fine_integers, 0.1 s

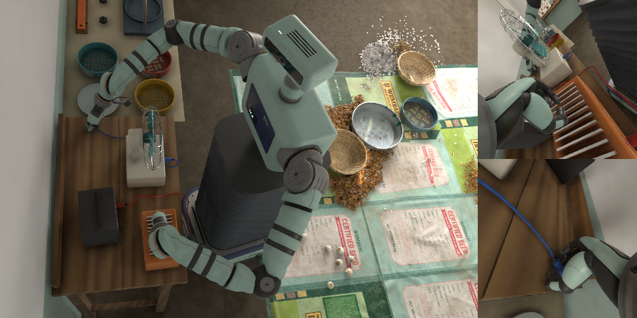R 553 -323 -2, 17 -17 -97, 72 69 0, 9, tips 14 24 90, 15 55 91, 5 36 62. L 441 168 135, -4 2 -100, 0 100 2, 1, tips 15 -29 91, 16 -49 92, 6 -37 63. Base. Camera 609 563 1469, -32 -36 -87, -92 34 20
55350,-32290,-181,11443,26760,-1385,902,1434,2397,9014,1459,5496,9078,531,3621,6197,44122,16828,13531,-31,-30983,-295,140,1487,-2901,9081,1554,-4942,9185,553,-3661,6266,0,0,0

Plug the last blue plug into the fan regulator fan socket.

55322,-32296,-351,11442,26768,-1410,336,1435,2814,9024,1457,5100,9180,531,3671,6152,44148,16781,13510,-33,-30978,-299,139,1492,-2902,9090,1563,-4970,9189,549,-3639,6225,13,7,1
